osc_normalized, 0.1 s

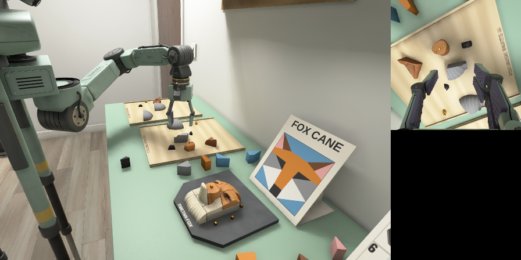R 603 -106 958, 0 0 -100, -77 64 0, 66. Base. Camera 216 -781 1311, 50 74 -45, 83 -55 2

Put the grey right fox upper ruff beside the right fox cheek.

[0.019, 0.044, -0.057, 0.006, -0.003, 0.033, -0.11, 0.000, 0.000, 0.000]
